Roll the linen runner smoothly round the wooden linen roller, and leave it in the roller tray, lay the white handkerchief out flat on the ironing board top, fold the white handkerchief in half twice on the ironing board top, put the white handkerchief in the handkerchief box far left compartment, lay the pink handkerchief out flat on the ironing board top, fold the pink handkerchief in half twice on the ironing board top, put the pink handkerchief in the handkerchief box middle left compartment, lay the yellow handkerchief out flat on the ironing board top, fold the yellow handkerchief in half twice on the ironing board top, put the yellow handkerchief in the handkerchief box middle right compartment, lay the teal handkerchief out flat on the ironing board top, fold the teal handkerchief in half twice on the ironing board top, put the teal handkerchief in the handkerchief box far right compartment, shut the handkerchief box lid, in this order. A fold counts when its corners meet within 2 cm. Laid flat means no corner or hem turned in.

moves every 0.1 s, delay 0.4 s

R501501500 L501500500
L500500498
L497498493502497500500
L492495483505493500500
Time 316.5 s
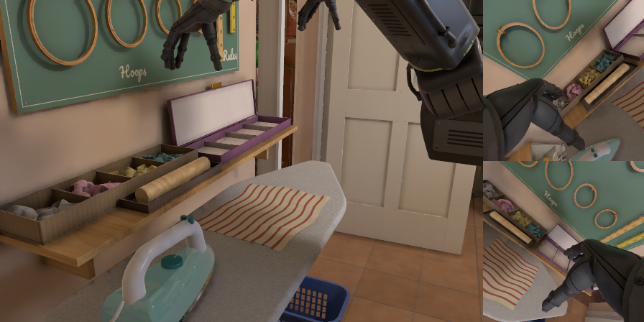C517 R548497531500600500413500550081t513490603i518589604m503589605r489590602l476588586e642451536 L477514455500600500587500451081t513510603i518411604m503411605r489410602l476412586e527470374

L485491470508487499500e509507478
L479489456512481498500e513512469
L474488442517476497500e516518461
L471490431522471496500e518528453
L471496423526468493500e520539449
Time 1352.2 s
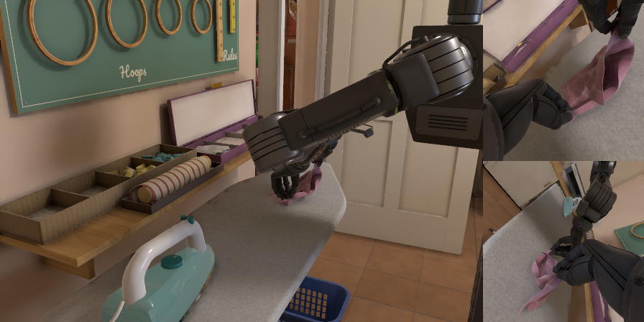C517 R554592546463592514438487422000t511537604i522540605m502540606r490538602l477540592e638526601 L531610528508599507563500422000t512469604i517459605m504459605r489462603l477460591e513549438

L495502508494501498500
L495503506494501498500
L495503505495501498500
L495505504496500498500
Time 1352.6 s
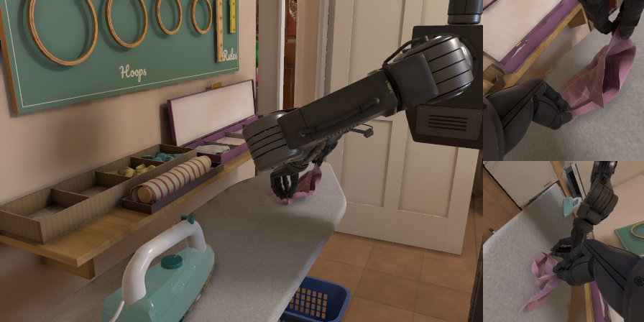C517 R554592546463592514438487422000t511537604i522540605m502540606r490538602l477540592e638526601 L531610529509600504562497421000t512469604i517459605m504459605r489462603l477460591e513548440

L495505505496500498500
L496506504496500498500
L496506504496500499500
L498505502
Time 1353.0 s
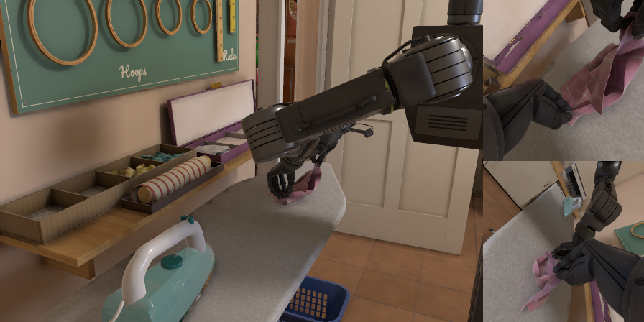C517 R554592546463592514438487422000t511537604i522540605m502540606r490538602l477540592e638526601 L529611531511599498561492421000t512469604i517459605m504459605r489462603l477460591e512546444

hold
hold
hold
hold
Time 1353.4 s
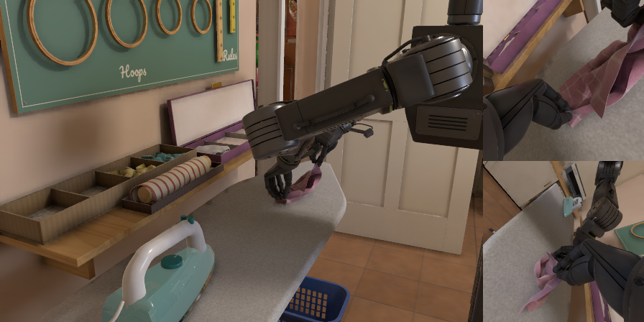C517 R554592546463592514438487422000t511537604i522540605m502540606r490538602l477540592e638526601 L528613532513599494561487422000t512469604i517459605m504459605r489462603l477460591e513546446

hold
L500501501t501488496i499508497m500502499r500499500l500500501
L499502502t501493499i500502499m500498500r500495500l499496501
L498501503t500502500i500490501m500490500r499489500l499488501
L498501503t500500501i501492501m500494500r500492500l500493500
L497499503t500506500i500488499m500490500r500490500l500488500
L498498503t500501500i500495499m500498500r501497500l501498499
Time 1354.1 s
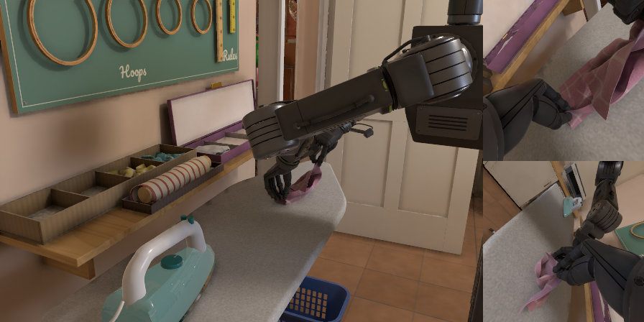C517 R554592546463592514438487422000t511537604i522540605m502540606r490538602l477540592e638526601 L527613532513599494561487422000t512469604i517458605m504459605r489461602l477459592e513546447

L498496503t500506500i500491499m500494500r501493500l500494499
L498495502500502500500t500501500i500498499m500499500r500498500l500499499
L499493502499508502500t500507500i500494500m500493500r500493500l500493500
L499491501497515504500t500503500i500498500m500498500r500498500l500497500
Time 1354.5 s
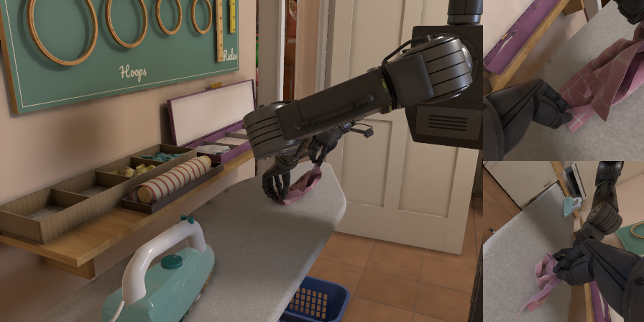C517 R554592546463592514438487422000t511537604i522540605m502540606r490538602l477540592e638526601 L526613534513599493561487422009t512472604i517451606m504450605r489450602l476448592e513545448

L499489500496521506500t500508500i500493500m500493500r500493500l500492500
L499487498496523507500t500503500i500498500m500498500r500498500l500498500
L499484496496524507500t501507500i500493500m500493500r500493500l500493500e492477501
L499483495496524507500t501507500i500493500m500493500r500493500l500493500e492476499
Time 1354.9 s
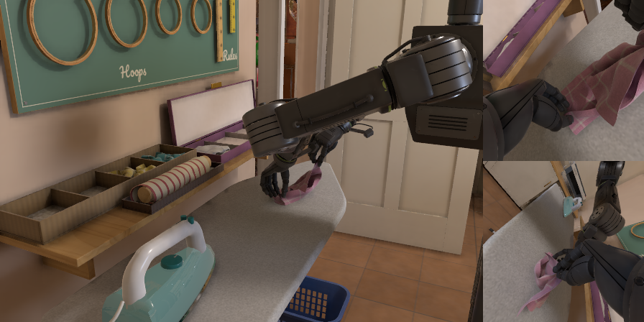C517 R554592546463592514438487422000t511537604i522540605m502540606r490538602l477540592e638526601 L526612534513599493559487421016t512475604i517447605m504446605r489446602l477445591e513545449

L499487495497518505500e494481499
Le497488499
hold
hold
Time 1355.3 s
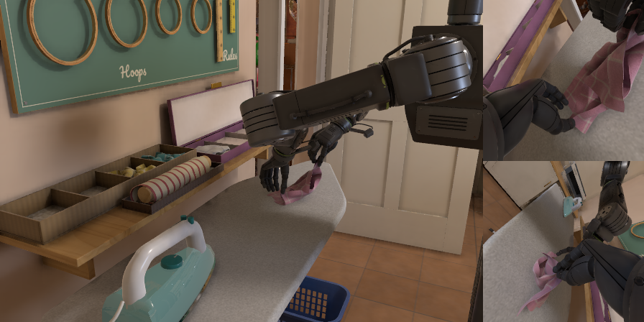C517 R554592546463592514438487422000t511537604i522540605m502540606r490538602l477540592e638526601 L525608534504599487541487410027t512481604i517441605m503441605r489440602l477439592e511540449

hold
hold
hold
hold
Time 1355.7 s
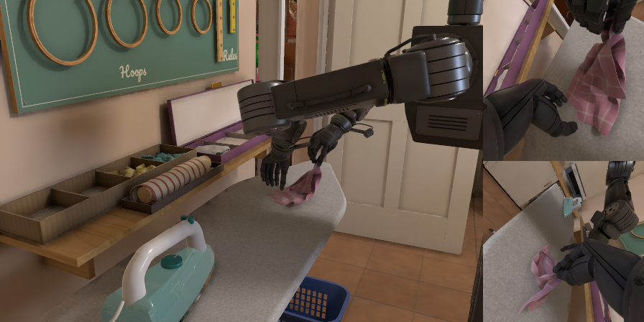C517 R554592546463592514438487422000t511537604i522540605m502540606r490538602l477540592e638526601 L525605533497599485527486405039t513487604i518435605m503435605r489434602l477432592e509535449

hold
L498502491500506503500t500504500i500496500m500496500r500496500l500497500
L495503482500513505500t500503500i500497500m500497500r500497500l500498500
L493504475499519507500t500508500i500492500m500492500r500492500l500493500
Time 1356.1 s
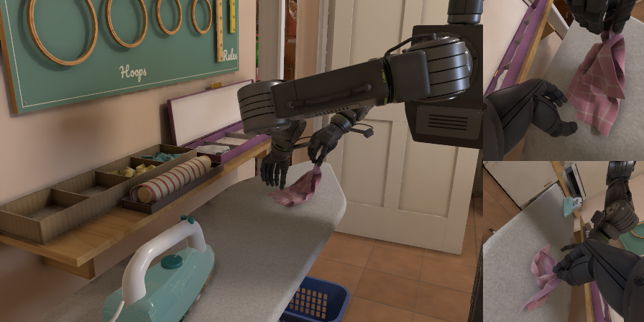C517 R554592546463592514438487422000t511537604i522540605m502540606r490538602l477540592e638526601 L524605533497599484527486405040t513487604i518435605m503435605r489434602l477432592e509535449

L493505473499521508500t500502500i500498500m500498500r500498500l500498500
L494506475499522508500t500506500i500494500m500494500r500494500l501497500
L494506479499522508500t500502500i500499500m500498500r500499500l500499500
L496507484499522508500t500507500i500493500m500493500r500493500l500495499
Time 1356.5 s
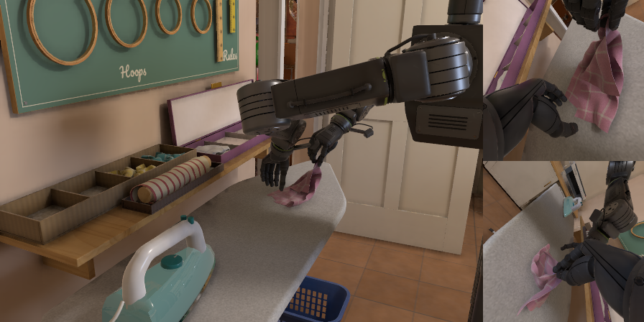C517 R554592546463592514438487422000t511537604i522540605m502540606r490538602l477540592e638526601 L524605531494599485523486404044t513489604i518432605m503432605r489432602l477430592e509534448

L498507488499521508500t500511500i500489500m500489500r500489500l500490496
L499508493499515506500t500512500i500489500m500489500r500489500l500492496
L500510496r500493499l500493497
L501512498t500503500i500498500
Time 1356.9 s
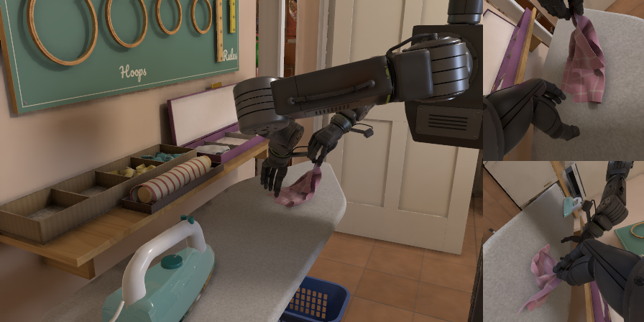C517 R554592546463592514438487422000t511537604i522540605m502540606r490538602l477540592e638526601 L521606524483598486502487401055t513494604i518427605m503426605r489426603l477425592e508532441

L502513499e501505504
L502511499
hold
hold
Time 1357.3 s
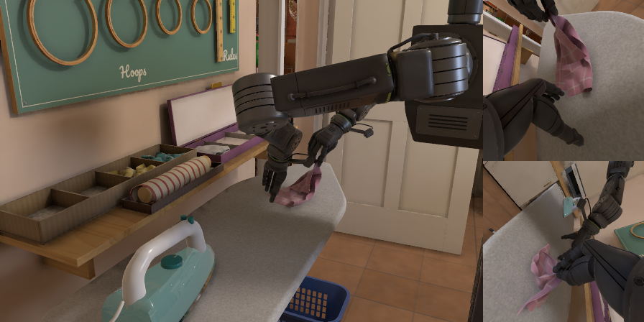C517 R554592546463592514438487422000t511537604i522540605m502540606r490538602l477540592e638526601 L520608521474596490485485402079t513507604i518415605m503415605r489415603l477417588e507531439

hold
hold
hold
L502502500
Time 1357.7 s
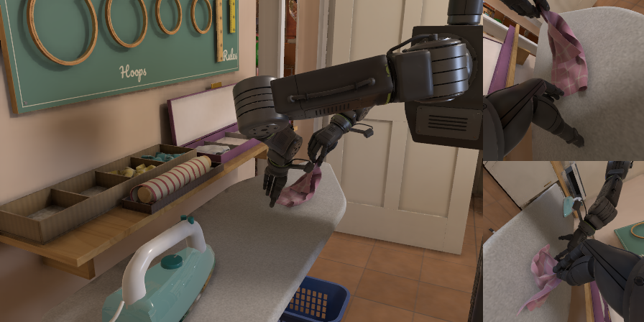C517 R554592546463592514438487422000t511537604i522540605m502540606r490538602l477540592e638526601 L520612521473596489484485403080t513507604i518414605m503415605r489414602l477415587e507532440

L503504500
L503505500
hold
L501503500
hold
L501502499
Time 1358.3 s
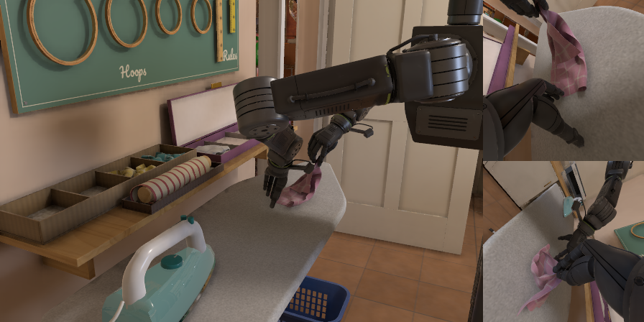C517 R554592546463592514438487422000t511537604i522540605m502540606r490538602l477540592e638526601 L521612521473596489484485402080t513507604i518414605m503415605r489414602l477415587e508532440

L501502499
L501503499
hold
L500503501
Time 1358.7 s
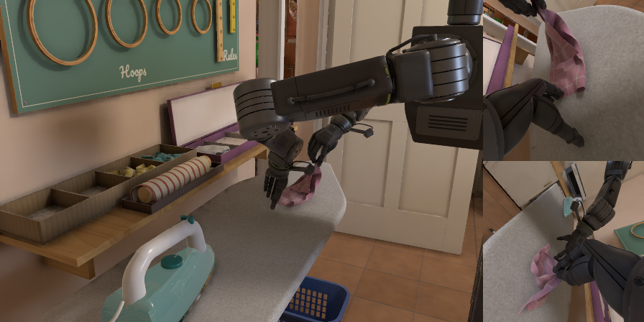C517 R554592546463592514438487422000t511537604i522540605m502540606r490538602l477540592e638526601 L521613522473596489484485402080t513507604i518414605m503415605r489414602l477415587e508533441

L498502504
L497502505
L497502506
L497502507
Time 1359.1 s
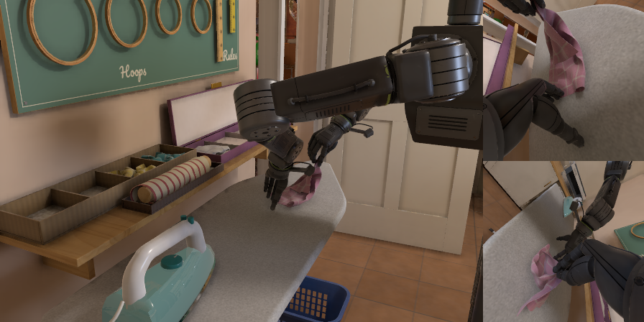C517 R554592546463592514438487422000t511537604i522540605m502540606r490538602l477540592e638526601 L521614521473596489484485402080t513507604i518414605m503415605r489414602l477415587e508534441

L497502507i500499499
L496502507
L496502506i500497499
L496501506
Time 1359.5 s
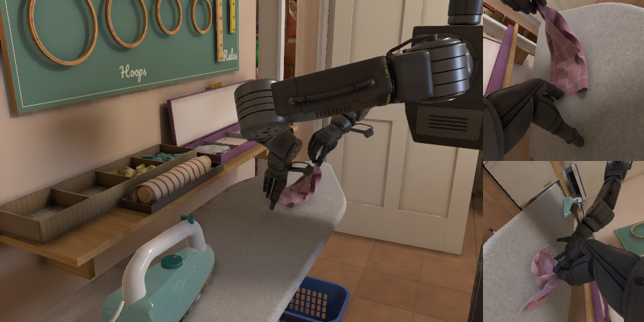C517 R554592546463592514438487422000t511537604i522540605m502540606r490538602l477540592e638526601 L520614523473596490484485402080t513507604i518415606m503415605r489414602l477415587e508534442

L497501507
L497501507
L497501507
L497501507
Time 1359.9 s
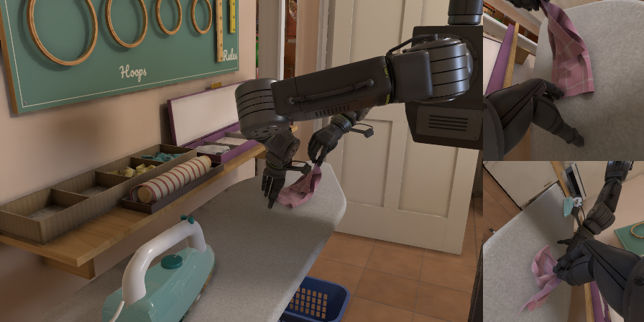C517 R554592546463592514438487422000t511537604i522540605m502540606r490538602l477540592e638526601 L519614525474596490484485402079t513507604i517416605m503415605r489414602l477415587e508534444

L497501506
L497501506
L497502506
hold
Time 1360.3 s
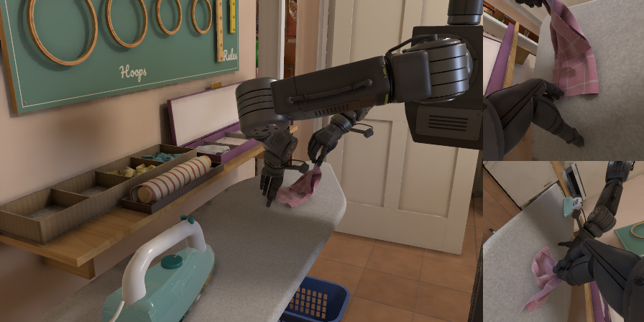C517 R554592546463592514438487422000t511537604i522540605m502540606r490538602l477540592e638526601 L518614527474596490484485402080t513507604i517414605m503415605r489414602l477415587e508533446

hold
hold
hold
hold
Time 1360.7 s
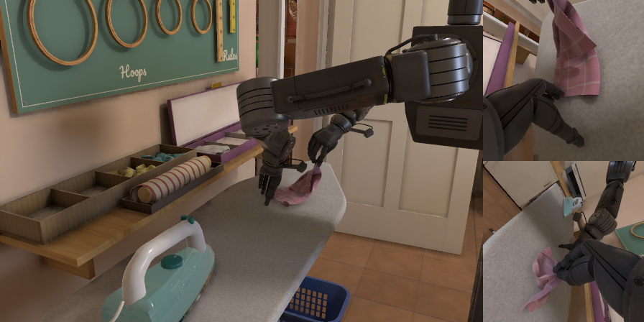C517 R554592546463592514438487422000t511537604i522540605m502540606r490538602l477540592e638526601 L517614529473596490484485402080t513507604i518414605m503415605r489414602l477415587e509533448

hold
hold
Li501499500
hold
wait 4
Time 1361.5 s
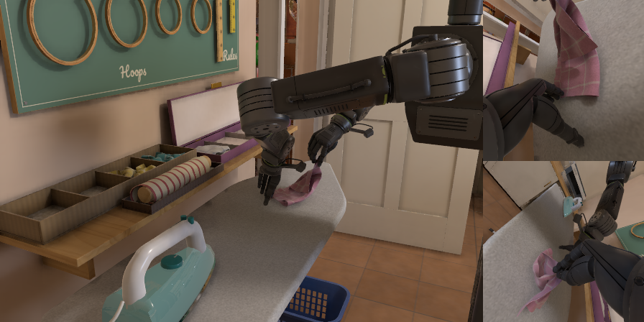C517 R554592546463592514438487422000t511537604i522540605m502540606r490538602l477540592e638526601 L517614530473596490484485402080t513507604i518414605m503415605r489414602l477415587e509533448

hold
Li500499499
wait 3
L500501500
L499501501
L498502502
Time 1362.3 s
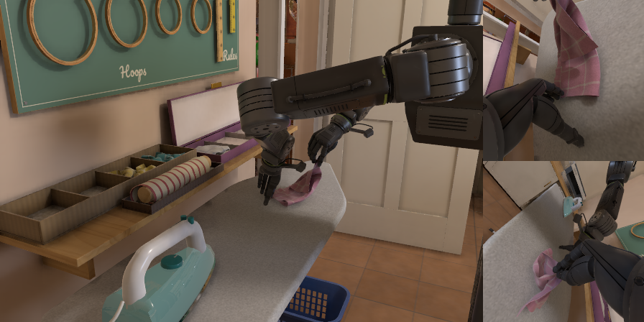C517 R554592546463592514438487422000t511537604i522540605m502540606r490538602l477540592e638526601 L517614530473596490484485402080t513507604i518414605m503415605r489414602l477415587e509533448

L497502503
L496502503
L496501504
L496501504i500500501
L496502504
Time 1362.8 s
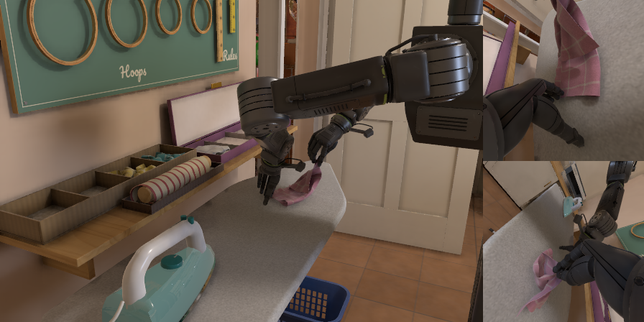C517 R554592546463592514438487422000t511537604i522540605m502540606r490538602l477540592e638526601 L516614531473596490484485402080t513507604i518414605m503415605r489414602l477415587e509533449

L496502504i499500500
L496501504i499500500
L496501503
hold
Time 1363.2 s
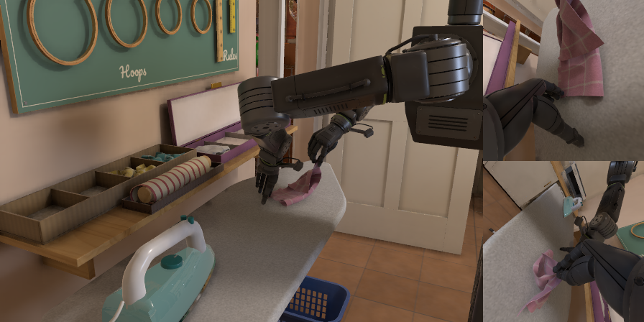C517 R554592546463592514438487422000t511537604i522540605m502540606r490538602l477540592e638526601 L515614532474596490484485402080t513507604i518414605m503415605r489414602l477415587e509533450

hold
hold
hold
hold
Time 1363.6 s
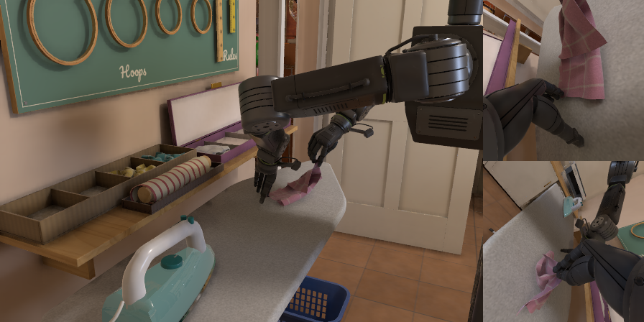C517 R554592546463592514438487422000t511537604i522540605m502540606r490538602l477540592e638526601 L514614533474596490484485402080t513507604i517414605m503415605r489414602l477415587e509533451

hold
hold
hold
hold
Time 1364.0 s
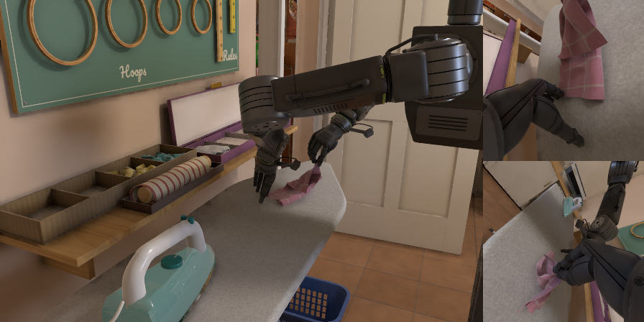C517 R554592546463592514438487422000t511537604i522540605m502540606r490538602l477540592e638526601 L514614533473596490484485402080t513507604i517414605m503415605r489414602l477415587e509533451

hold
hold
hold
Li501500500
hold
hold
hold
Li500501500
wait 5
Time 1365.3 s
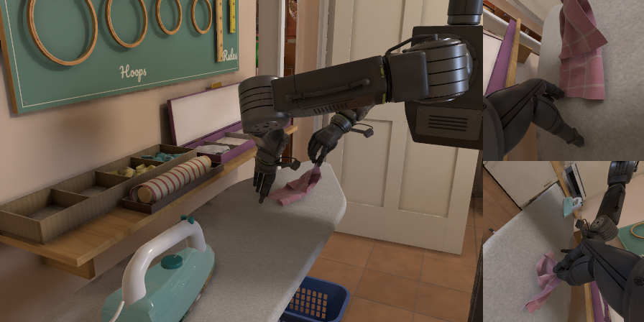C517 R554592546463592514438487422000t511537604i522540605m502540606r490538602l477540592e638526601 L514614533473596490484485402080t513507604i518414605m503415605r489414602l477415587e509533451

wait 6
Li500502501
hold
hold
hold
hold
hold
Li500501500
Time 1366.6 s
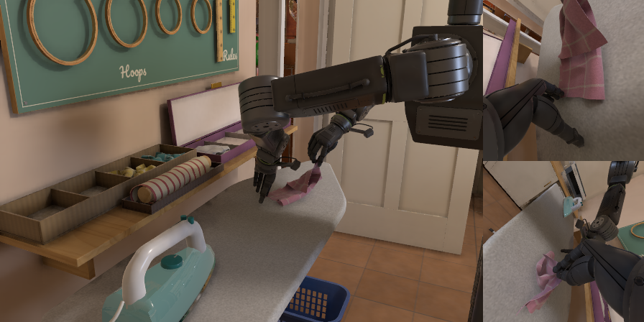C517 R554592546463592514438487422000t511537604i522540605m502540606r490538602l477540592e638526601 L514614533473596490484485402080t513507604i518415605m503415605r489414602l477415587e509533451

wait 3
Li500498499
Li501497498
Li501496498
Li501496498
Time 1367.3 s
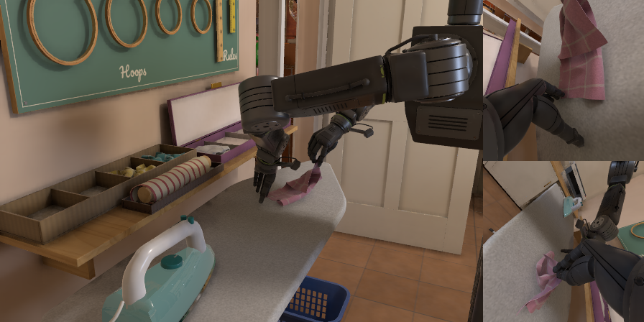C517 R554592546463592514438487422000t511537604i522540605m502540606r490538602l477540592e638526601 L514614534473596490484485402079t513507604i517417606m503415605r489414602l477415587e509533451

Li501496497
L501500499i501494497
L501497499i501494496
L500494500i500496498
L500492500i499501501
L500493500501501500500t500496500i499508502m500504500r500504500l500502501
L500495502502504498500t500497501i500511503m500501500r500508500l500506503
L501497506503506496500t500493502i500511502m500502501r500508500l500507503
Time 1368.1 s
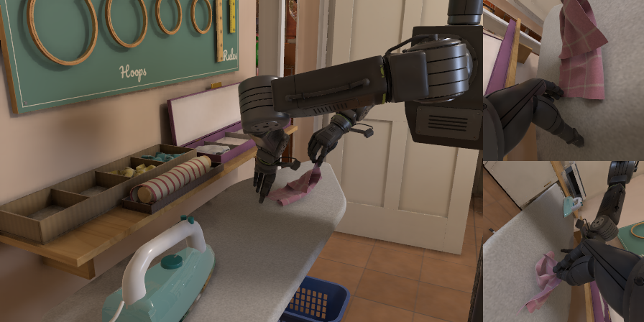C517 R554592546463592514438487422000t511537604i522540605m502540606r490538602l477540592e638526601 L514614533473596490484485402081t513507604i518411603m503415605r489414602l477415587e509532451

L504499511504509495500t500496500i500506501m500505500r500504500l500502501
L507500516505510494500t500494499i500504500m500509500r500506500l500504501
L509500520506510494500t500493499i500503500m500511500r500506500l500507502
L509500523506510493500t500492499i500506500m500512500r500508500l500510502
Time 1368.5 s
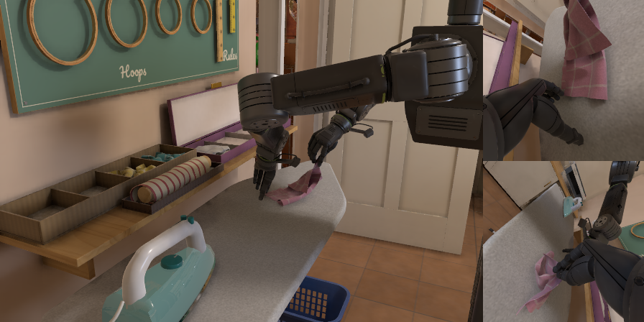C517 R554592546463592514438487422000t511537604i522540605m502540606r490538602l477540592e638526601 L514611534473596490483486403074t513504605i518418605m503417605r489418602l477417588e509531451

L509500524506510493500t500490500i500510500m500510500l500508501
L508500523506510493500t500489500i500510500r500508500l500508500
L507501519506510494500t500490500i500510500m500505500r500505500l500504500
L505501513506510494500t500497500i500505500m500505500r500505500l500504500
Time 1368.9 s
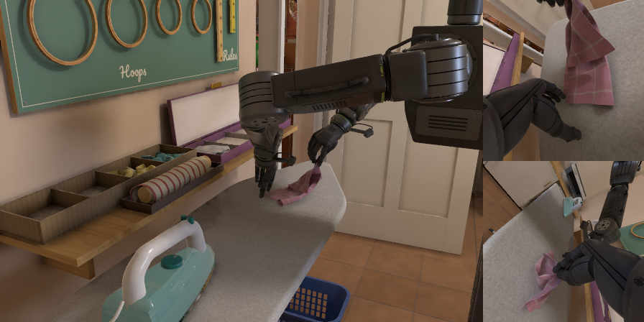C517 R554592546463592514438487422000t511537604i522540605m502540606r490538602l477540592e638526601 L515611538479598497473491404060t513497605i518425606m503425605r489426602l477424591e509531453

L503503507t500497500i500504500m500505500r500505500l500504500
L501504502i500503499m500501499
L500506500t500492499i500505499m500502500
L500506499t500499500i500501500m500501500
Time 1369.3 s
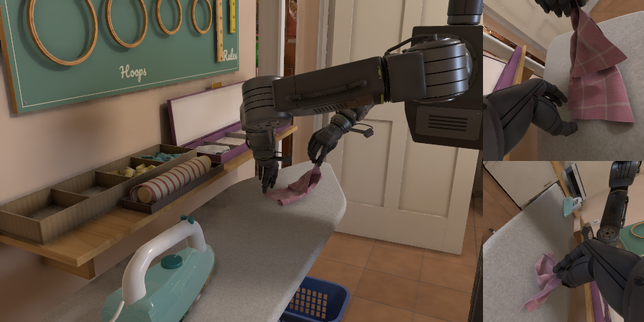C517 R554592546463592514438487422000t511537604i522540605m502540606r490538602l477540592e638526601 L518611546486599504462499407037t513485605i518436606m503435605r489434602l477434592e511534457

L501505499t500494499i500502500m500503500
L501504499t500502500i500498500m500501500
Li500498500
Lm500499500
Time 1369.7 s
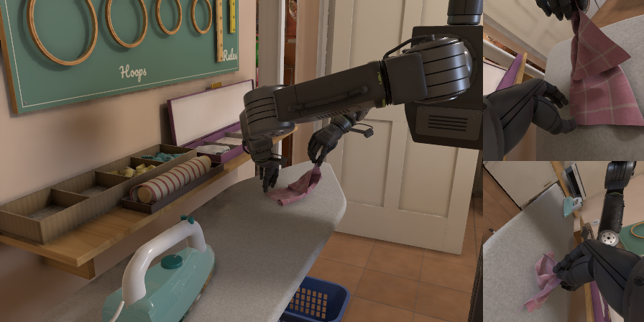C517 R554592546463592514438487422000t511537604i522540605m502540606r490538602l477540592e638526601 L518612548490599509457503410029t513482605i518441605m503439605r489439602l477438592e512538457

hold
hold
L501501500
L502503501
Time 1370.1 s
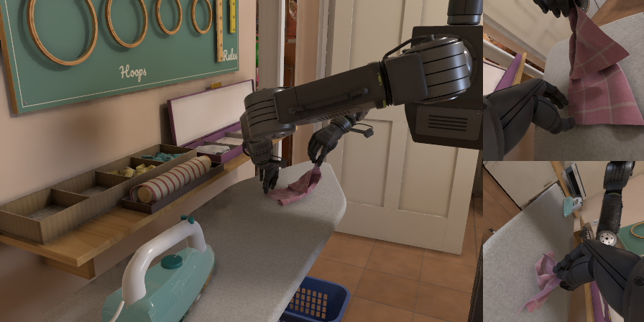C517 R554592546463592514438487422000t511537604i522540605m502540606r490538602l477540592e638526601 L518613548490599509457504410028t513481604i518440605m503440605r489439602l477438592e513539457

L503506502
L503507502
hold
L502504500
L501503499
L501503499
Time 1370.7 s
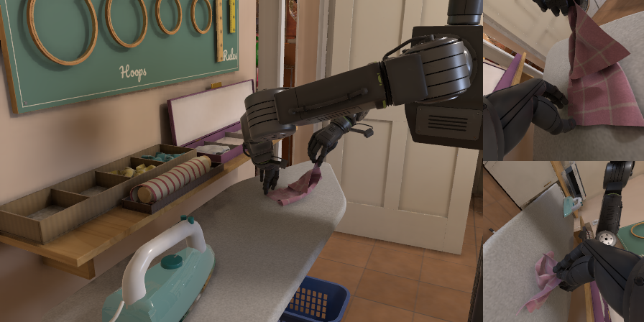C517 R554592546463592514438487422000t511537604i522540605m502540606r490538602l477540592e638526601 L519614548490599509457504410029t513481604i518440605m503440605r489439602l477438592e513540458

L501503499
L501503499
Lr500503500l500502500
L499503499t501489498i500505499m500503499r500506500l500506500
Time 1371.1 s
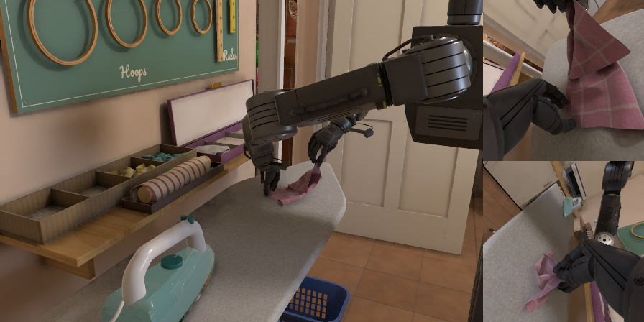C517 R554592546463592514438487422000t511537604i522540605m502540606r490538602l477540592e638526601 L519615548490599509457504410029t513481604i518440605m503440605r489439602l477438592e514541458

Lt502479494i500511497m500506498l500505500
L498502499t503471490i500515496m500508498
L498501499t503477491i499512497m500507499r500503500l500503500
L498500498i499509498m500506499r500504500l500504500
L498501498t500497500i500505499m500503500r500504500l500505500
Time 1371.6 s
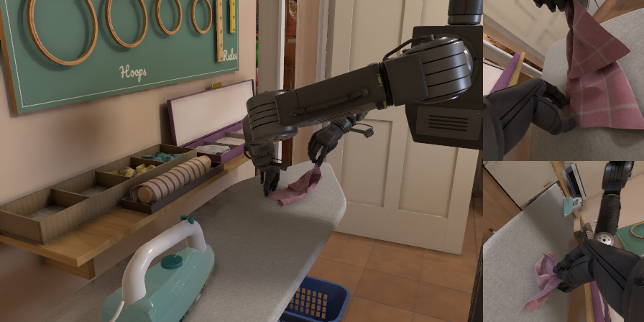C517 R554592546463592514438487422000t511537604i522540605m502540606r490538602l477540592e638526601 L519616548490599509457503410024t512478604i518442605m503441605r489443602l477441592e514541458

L497502499t500503502i500502500m500501500r500504500l500504500
L497503499t500502502i500503500m500501501r500504500l500504500
L497503499t500499500i500505499m500502500
L497502498t501496499i500506499m500503500r500502500
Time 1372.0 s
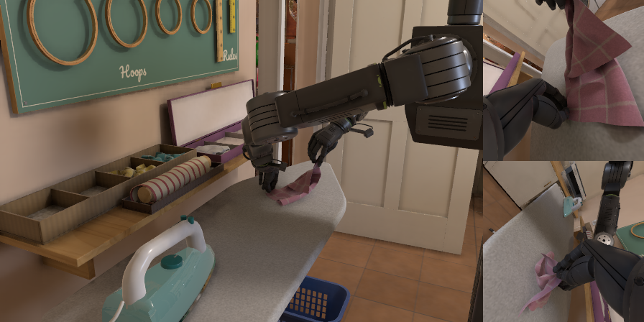C517 R554592546463592514438487422000t511537604i522540605m502540606r490538602l477540592e638526601 L518616548490599509457504410000t514460599i517450604m503448603r489447602l477446592e514541458

Lt501495498r500502500l500502500
hold
Lt500497499r500502500l500502500
Lt500500501i500504499
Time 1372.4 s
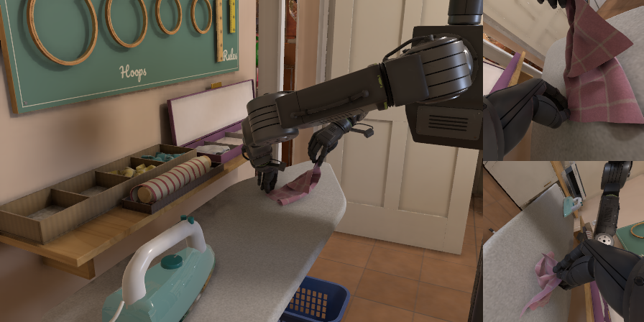C517 R554592546463592514438487422000t511537604i522540605m502540606r490538602l477540592e638526601 L518616548490599509456504410000t514462601i518451604m503450604r489452602l477450592e514542458

Lt500502502i500503500m500499501
Lt499504502i500502500r500501500l500501500
Lr500501500
Lt500503501m500501500r500502500l500502500
Lt500503501i500501500
L500501499500500500500
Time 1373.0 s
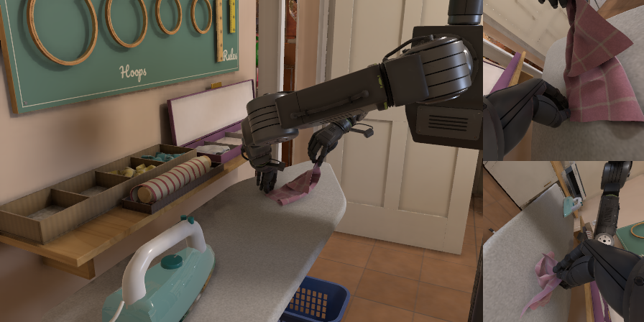C517 R554592546463592514438487422000t511537604i522540605m502540606r490538602l477540592e638526601 L517616548490599509457504410000t514463602i518451605m503451604r489454602l477453592e514542458

L500500499
Lm500499500
L500498498t500501500
L500496498
L500492498t500502500i500499500r500499500l500499500
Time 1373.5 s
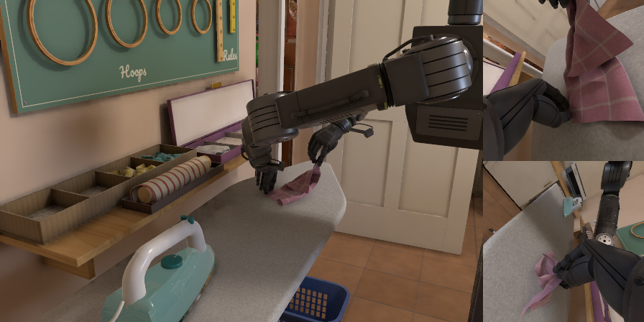C517 R554592546463592514438487422000t511537604i522540605m502540606r490538602l477540592e638526601 L517615548490599509457504410004t513468604i518451605m503452605r489456602l477455592e514542458

L499489498r500497500l500497500
L498486497t500507501i500494501m500494501r500489500l500493500
L496484495t500505501m500496501r500494500l500492500
L494482492498497497500t500507500i500494500m500494500r500491500l500492500
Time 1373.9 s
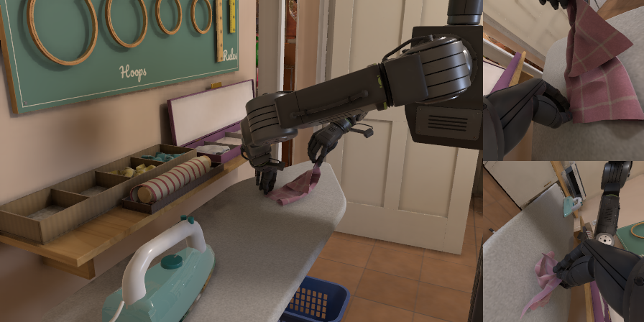C517 R554592546463592514438487422000t511537604i522540605m502540606r490538602l477540592e638526601 L517615548490599509457504410004t513468604i518452605m503451605r489456602l477455592e514542457

L491480488496493493500t500506500i500494500m500495500r500493500l500494500
L488479481494489489500i500496500l500494500
L485478473493487487500t500505500i500496500m500495500r500495500l499494500
L480476466493485486500t500504500i500497500m500496500r500496500l500494500e490483471
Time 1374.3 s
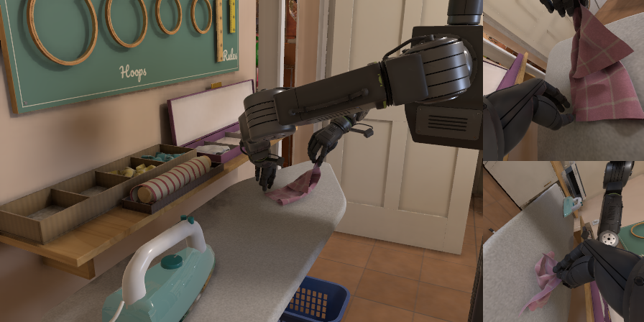C517 R554592546463592514438487422000t511537604i522540605m502540606r490538602l477540592e638526601 L517611547490599509457504410014t513473605i518447606m503447605r489449602l477449592e512539456

L476474460493485485500t500509500i500492500m500491500r500491500l500491500e490483466
L479478465494487487500t500511500i500489500m500489500r500489500l500490500
L486486476r500491500l500493500
Ll500495500
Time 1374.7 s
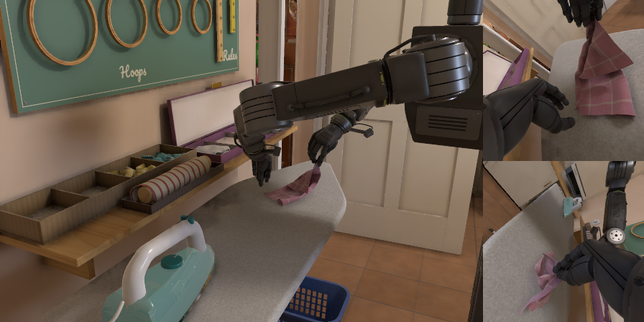C517 R554592546463592514438487422000t511537604i522540605m502540606r490538602l477540592e638526601 L513605543498600504465503406025t513479604i518442606m503442605r489442602l477441592e510535451

hold
L500499499t500501500
hold
hold
